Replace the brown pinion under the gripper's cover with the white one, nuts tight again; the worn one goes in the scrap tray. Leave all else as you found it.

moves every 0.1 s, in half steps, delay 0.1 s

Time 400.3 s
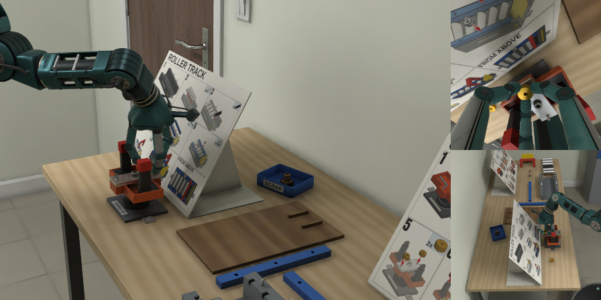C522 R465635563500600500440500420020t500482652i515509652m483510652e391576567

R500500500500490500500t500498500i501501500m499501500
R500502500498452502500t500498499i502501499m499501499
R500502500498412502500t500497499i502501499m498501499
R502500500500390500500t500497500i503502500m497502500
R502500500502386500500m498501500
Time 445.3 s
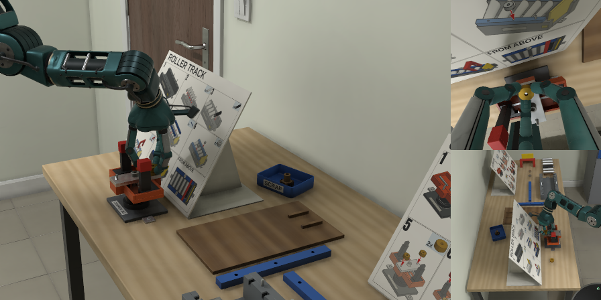C522 R465635563500600500459500409019t500482652i516509652m485509652e396572565

R500498500500530498500
Ri484492492m516492491
Ri484492492m517492491
Ri484493492m517492491
Ri484493492m517492491
R498498498i484493492m517492491
Ri484493492m517492491
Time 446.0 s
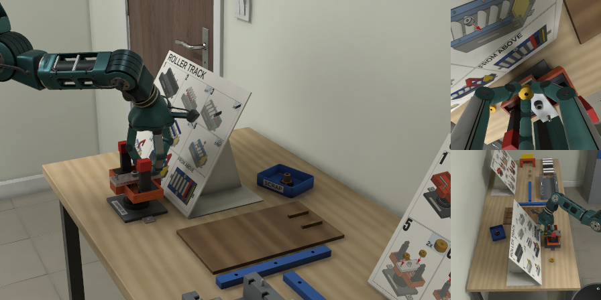C522 R465635563500600500440500420019t500482652i516509652m485509652e390576567

Ri484493492m517493491
Ri484493492m517493491
Ri484493492m517493491
R498498498i484493492m517493491
Rt500507497i491497496m509496496
Rt500501500i499500500m501500500
R498498498500498502500t500499500i501500500m499500500
Rt500499500i501501500m499501500
R498500498500474500500t500498499i502501499m498501499
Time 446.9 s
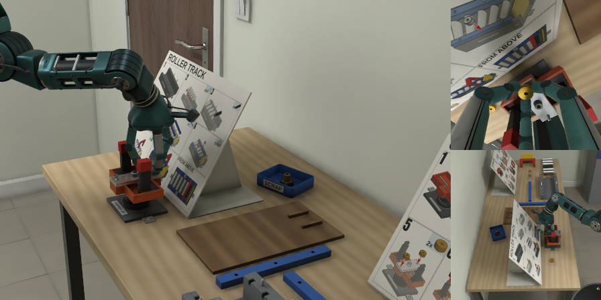C522 R465635563500600500441500419023t500480653i517510652m483510653e390576567

R500500500500432500500t500498499i502501499m498501499
R500500500500398500500t500496499i504502500m496502500
R502500500500386500500
R502500500500384502500t500498500
R500498502500386502500
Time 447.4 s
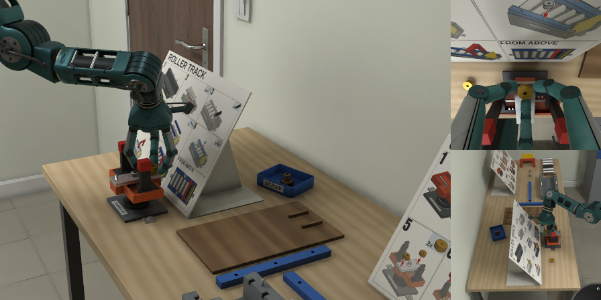C522 R465635562501600499507499400031t500475652i521512652m480512652e401569563

R500496502502410502500
R499498504502452502500
hold
R498500500
hold
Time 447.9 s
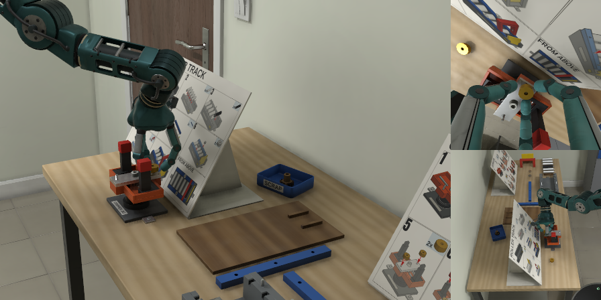C522 R465635563500600500556500417032t500475652i521512652m479512652e413558563

hold
Rt500504500i497498500m504498500
hold
Rt500505500i496498500m504498500
Rt500505500i496498500m504497500
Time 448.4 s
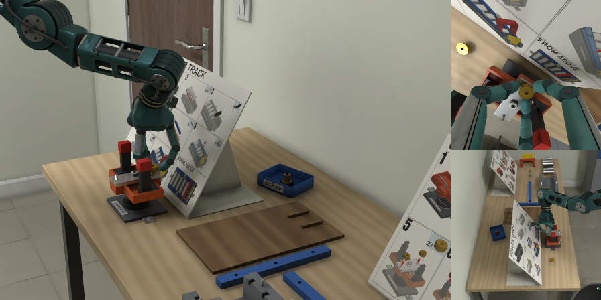C522 R465635563500600500555500417026t500479652i519511652m482510652e413558563

Rt500504500i496498500m504498500
Rt500501500i499500500m501500500
Rt500505498i494496497m507496497
Rt500510495i487493493m513493493
Rt500513493i483490490m517490490
Rt500512494i484491491
R500498500500524498500m515491491
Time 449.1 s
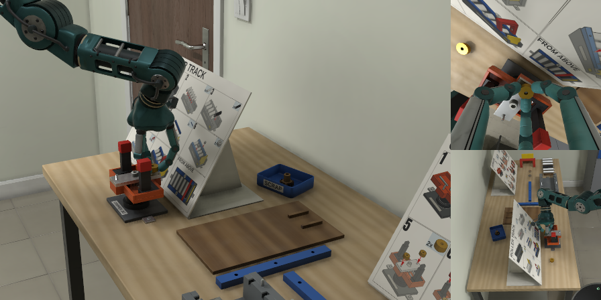C522 R465635563500600500555500417020t500482652i517510652m485509652e413558563

R500498500500568498500i485491492
R500498500500602498500t500510495i488493494m513493493
R500498500500614500500t500509496i490494495m511494494
R500500500500616500500t500510495i488493494m512493493
R500500500500616500500t500512495i486492493m514492492
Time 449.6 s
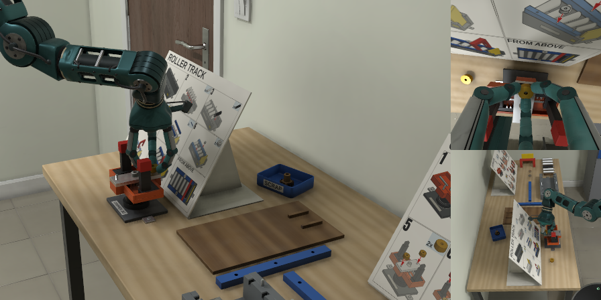C522 R465635563500600500498500400020t500482652i516509652m485509652e402569563

R500498500500592498500t500512494i486491492m515491491
R500498500500548498500
hold
hold
Rt500509496i489493494m511493494
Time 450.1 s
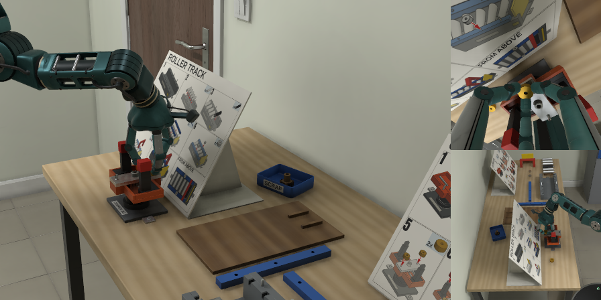C522 R465635563500600500440500420019t500482652i516509652m485509652e390576567

Rt500503499i496498498m504498498
R500500498500498500500t500499500i501500500m499500500
R500500498500490500500t500499500i501501500
R500500498498454500500t500498500i501501500m499501500
R500500500498414500500t500498500i502501500m498501500
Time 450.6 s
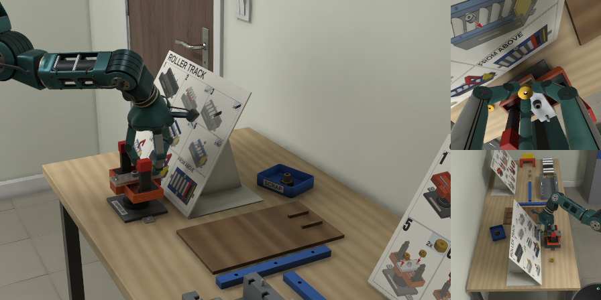C522 R465635563500600500445500417023t500480652i518510652m483510652e391576566

R500502500500390502500t500497500i503502500m497502500
R500500500502386502500t500498499i502501500
R502498502502386502500
R500498502502392502500t500499500i501500500m498501500
R497498504500430500500
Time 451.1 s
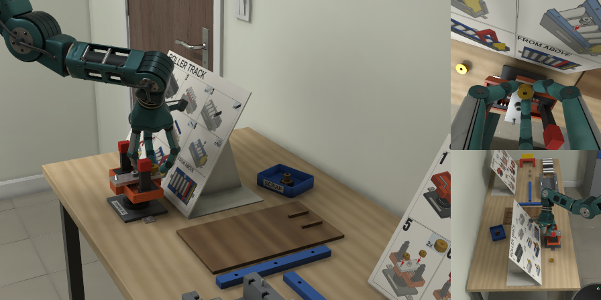C522 R465635563500600500536500407030t500476652i520512652m481511652e407564563

R498498502500472500500
hold
Ri501500500
Rt500502500i498499500m502499500
R502500500t500504500i497498500m504498500
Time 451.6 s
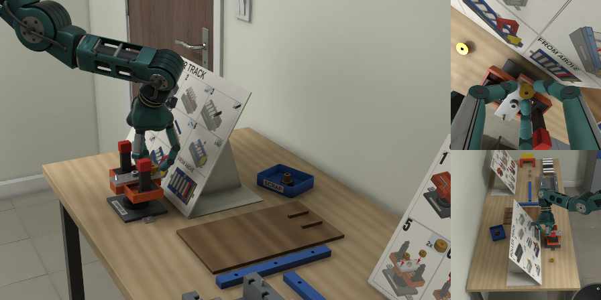C522 R464635563500600500555500417032t500476652i521512652m479512652e412559563

Rt500504500
Rt500504500i496498500m504498500
Rt500504500m504498500
Rt500499500i496498500m504498500
Rt500503499i497498498m504498498
Rt500508496i491495495m510495494
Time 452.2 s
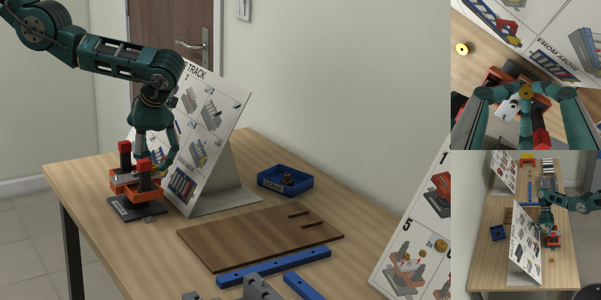C522 R465635563500600500555500417023t500479653i517510653m484509653e413559563

Rt500513494i485491491m515491491
Rt500513494i484491491m515491491
R500500500500506500500
R500500500500544500500
R500500498500588500500t500511495
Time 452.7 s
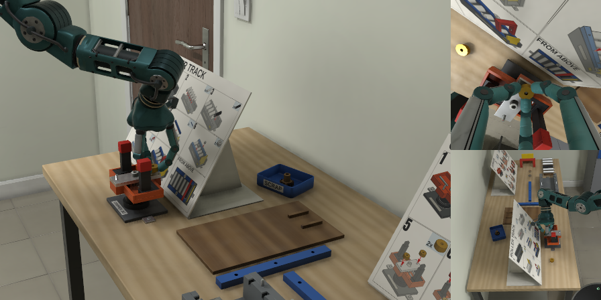C522 R465635563500600500552500414019t500482652i516509652m485509652e412559563

R500500498500612498500
R500500498500616498500
R500500498500618498500
R500500498500610500500
R500498498500572498500
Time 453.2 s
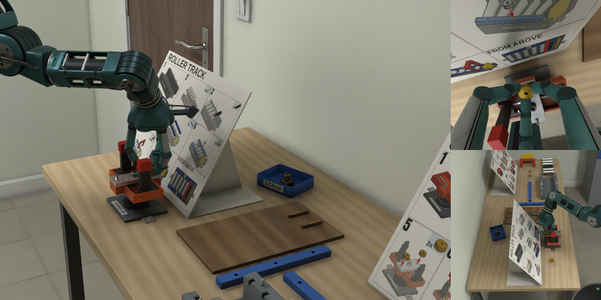C522 R465635563500600500458500409019t500482652i516509652m485508652e396572565

hold
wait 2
R500500498t500506497i492495496m507496496
Rt500499500i499500500m501500500
R500500498500498500500i501500500m499500500
R500500498500490500500t500499500i501501500m499501500
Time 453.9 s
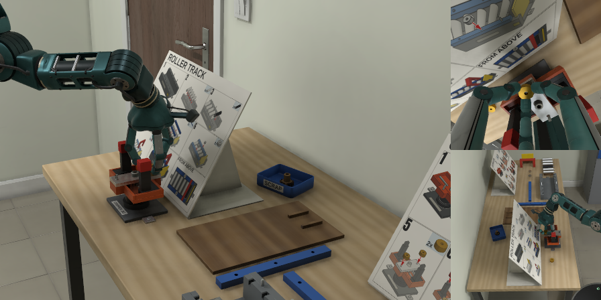C522 R465635563500600500440500420021t500481652i516509652m484509652e390576567

R500500498500452502500t500498500i502501500m499501500
R500500498498412502500t500498500i502501500m498501500
R502500500500390500500t500498500i502501500
R502500502502386500500
R502498502502386500500m498501500
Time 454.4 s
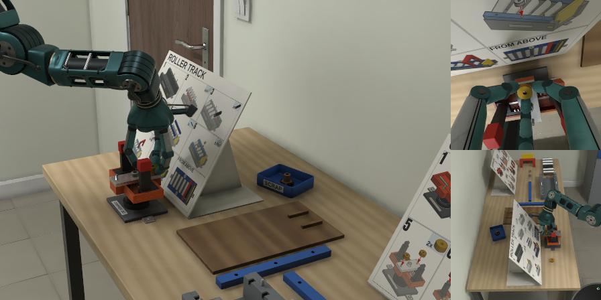C522 R465635562500600499487499401027t500477652i519511652m482510652e399570564

R500498502500394502500t500499500i501501500m498501500
R498498502500430502500m498501500
Rt500499500i501501500m498501500
hold
R500498500500500500500
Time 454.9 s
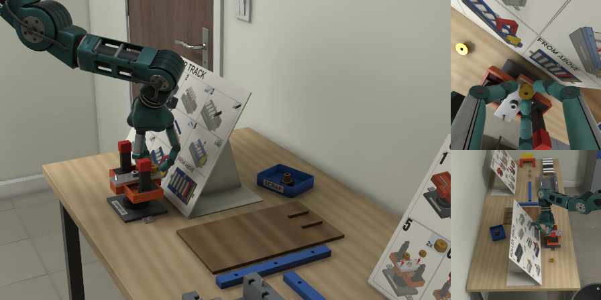C522 R465635563500600500555500417031t500476652i520512652m480512652e413559563

hold
hold
hold
hold
R500502500
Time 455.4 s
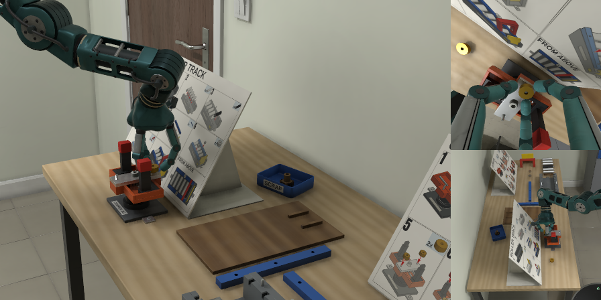C522 R465635563500600500556500417032t500476652i521512652m479512652e413559563

R502502500
hold
hold
hold
Rt500504500i497498500m504498500
hold
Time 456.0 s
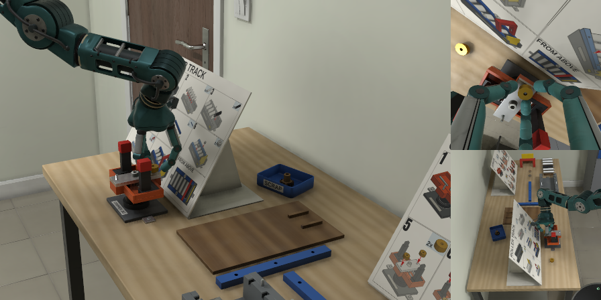C522 R465635563500600500555500417032t500476652i521512652m479512652e413558563

Rt500504500i497498500m504498500
Rt500504500i497498500m504498500
Rt500504500i497498500m504498500
Rt500499500i496498500m500500501
R500502500500524500500t500504498i495497498m505497497
R500502500500568500500t500509495i489494494m512493493
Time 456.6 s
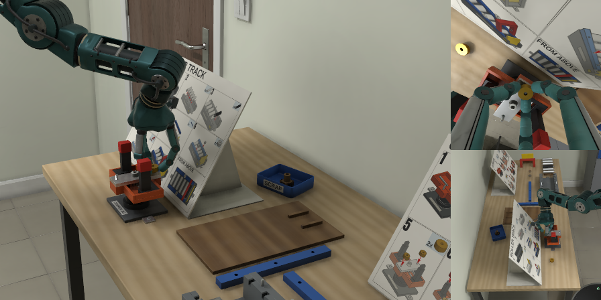C522 R465635563500600500555500417023t500480653i517510653m483510653e413558563

R498502500500602500500t500512495i488493493m515491492
R498500500500616498500t500512495i487493493m515491492
R498500502500616498500t500513494i487492492m515491491
R498500502500616498500
R500498502500592500500
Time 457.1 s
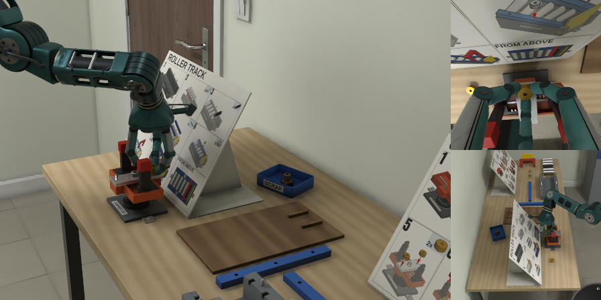C522 R465635563500600499478499402019t500481652i515509652m485509652e398571564

R500498502500548498500
R500498502500514498500
hold
hold
Rt500506498i493496497m507495497
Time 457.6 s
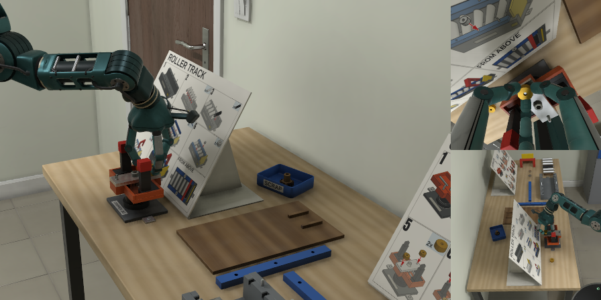C522 R465635563500600500440500420019t500482652i515509651m485509652e390576567

R500500502t500499500i500500501m501500500
R500500502500496500500i501500500m499500500
R500500502500488500500t500499499i501501499m499501499
R500500500500454502500t500498500i501501499m499501499
R502500500498414502500t500497500i502501500m498501500
R502500500500390500500t500497500m498501500
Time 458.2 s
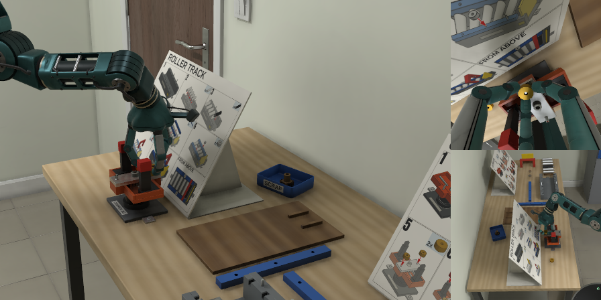C522 R465635563500600500451500413024t500479652i518510652m483510651e393575566

R500500500500386500500m498501500
R500500500500386500500i501501500m498501500
R500498500500392502500
R500498502502430502500i502501500
R500498502502472502500
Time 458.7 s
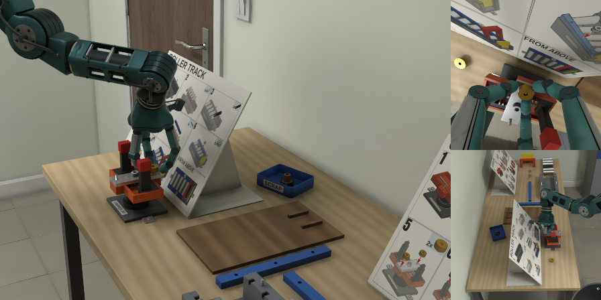C522 R465636563501600499545499411029t500476652i519511652m481511651e410561563

Rt500499501m499501501
hold
hold
hold
Rt500506500i497498501m504498500
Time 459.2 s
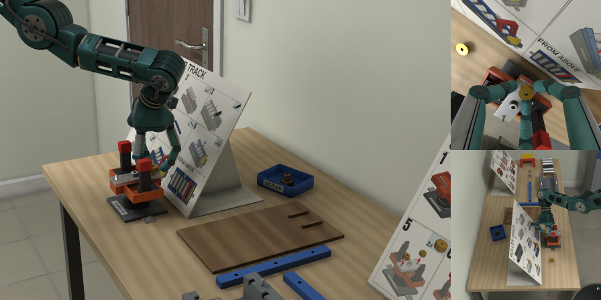C522 R465635563500600500555500417032t500475653i521512652m479512652e413558563

hold
Rt500506500i496498500m504497500
Rt500506500i495497500m504497500
Rt500500499i495497500m505497500
Rt500503499i498499499m502499499
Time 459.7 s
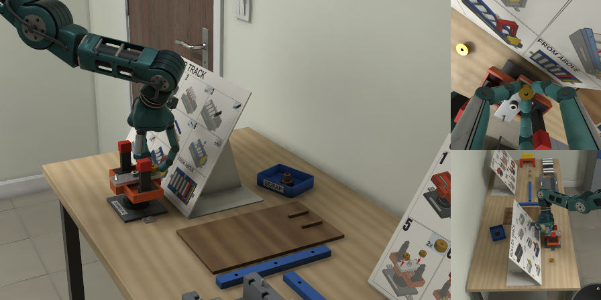C522 R465635563500600500555500417022t500481654i517510653m483510653e413558563

Rt500508497i493496496m508496496
Rt500513494i487492492m513492492
Rt500515493i483490490m517490490
hold
R502500498498524500500m516491491
R502500498498568500500
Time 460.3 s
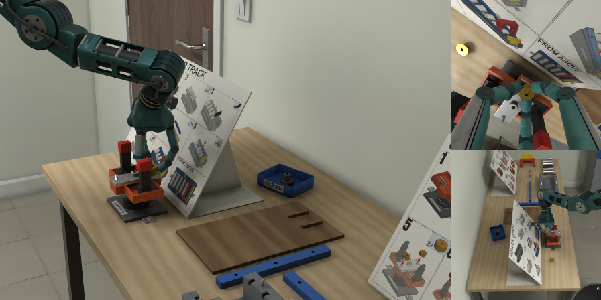C522 R465636563500600500555500417019t500483652i516509652m484509652e413558563

R502500498500602498500
R500500498500616498500
R502500498500618498500
R500500498500618500500
R500498498500594498500
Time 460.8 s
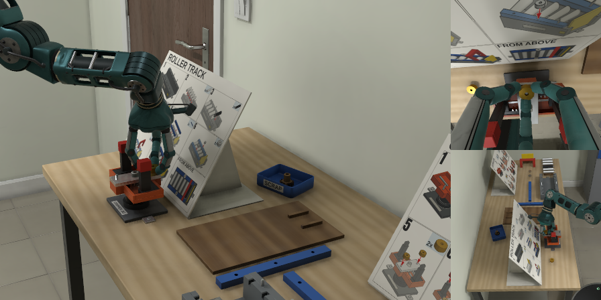C522 R465636563499600500479500402020t500481653i516509652m485509652e398571564

R500498498500550498500
hold
hold
hold
Rt500507497i492495496m508495496
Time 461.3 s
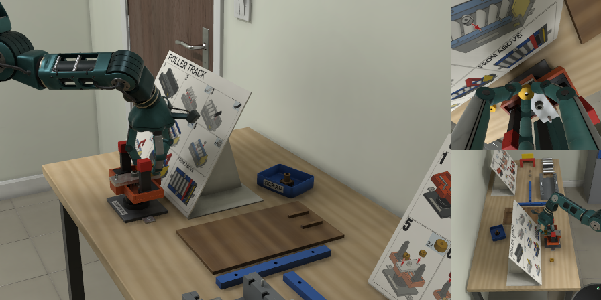C522 R465636563500600500440500420019t500483653i516509652m485509652e391576567

R500498498498498500500t500501500i499500500m501500500
Rt500499500i501500500m499500500
R500500498500490500500t500499500i501501500m499501500
R500500498500452500500t500498499i502501499m499501499
R500500498500412500500t500498499m498501499
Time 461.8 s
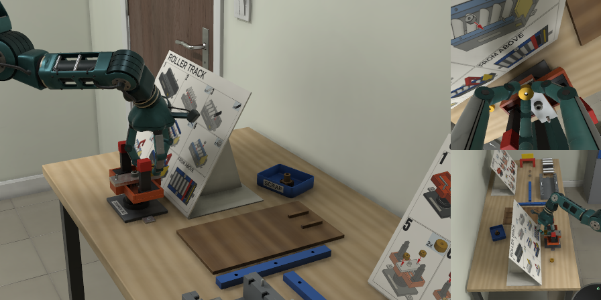C522 R465635563500600500445500417024t500480653i518510652m483510653e391575567

R500500500500390500500t500494499i504502500m495503500
R500500500500386502500t500496500m496502501
R500500502500386502500
R500498502502392502500
R499498504502430500500
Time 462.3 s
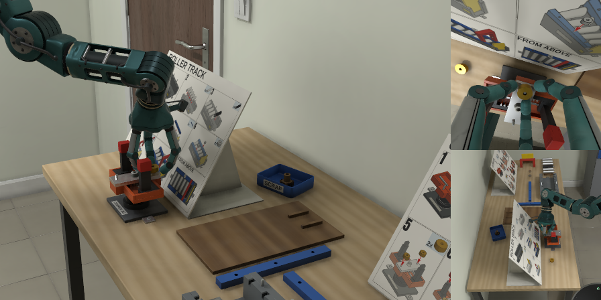C522 R465636563500600499536499407032t500475653i521512652m479512652e407564563

R500498502502472500500
hold
hold
Rt500503500i498499500m503498500
Rt500505500i496498500m505497500
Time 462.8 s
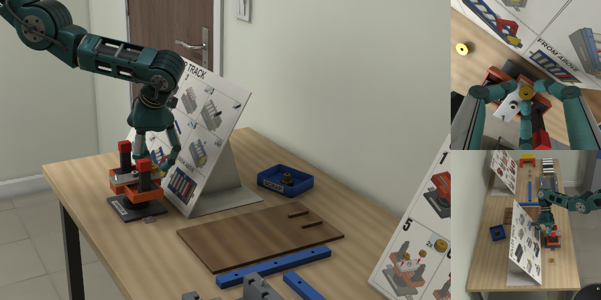C522 R465635563500600500556500417033t500475653i521512652m478512653e413558563

Rt500505500
Rt500505500i496498500m505497500
Rt500505500i496498500m505497500
Rt500501500i496498500m501499499
Rt500512494i485492492m516491491
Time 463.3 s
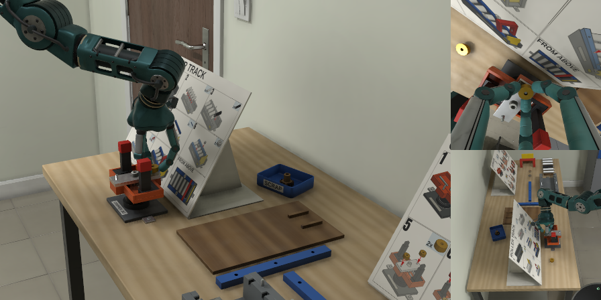C522 R465635563500600500555500417022t500481653i517510653m483510654e413558563

R500502500t500524486i471484480m530483478
R500502500500508500500t500526484i469482476m532481475
R500500500498546500500t500523487i473484480m529483479
R500500498498588500500i474485481
R500500498500612500500t500524486i472484479m531482477
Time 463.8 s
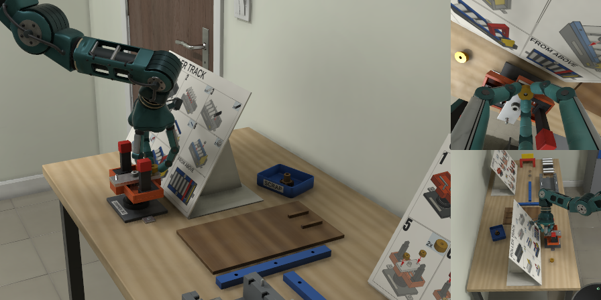C522 R465636563500600499537499407018t500483652i515509651m485509652e411561563

R500500498500616498500t500527484i469482476m534480474
R498500500500616498500t500529481i466480472m537479469
R498500500500608498500t500531480i464480470m538478467
R500498500500572498500
R500498500500530498500t500530480
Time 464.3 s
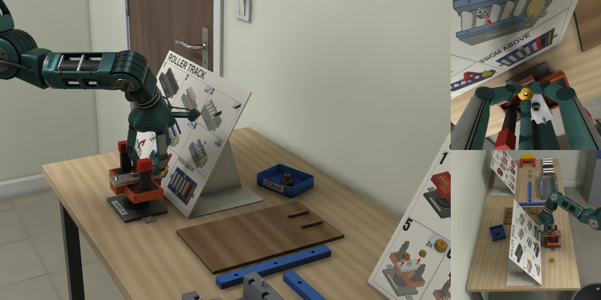C522 R465636563500600500445500417018t500483652i515509651m485509652e393574566

hold
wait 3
R498498500
R498496500
hold
hold
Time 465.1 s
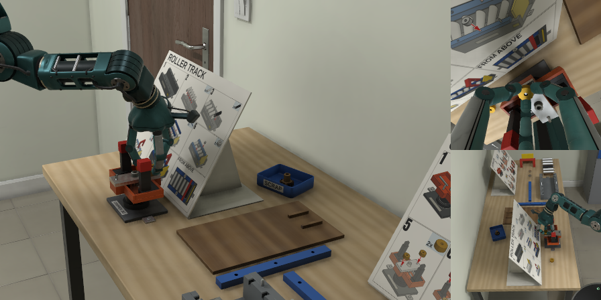C522 R465636563500600500440500420018t500483651i515509651m485509652e390576567

R498498500500500500500t500516492i480489488m522487487
Rt500499500i499500500m501500500
R498498500500498500500i501500500m499500500
R498498500500490500500t500499500i501500500m499501500
R500500500500454500500t500499499i501500499m499501499
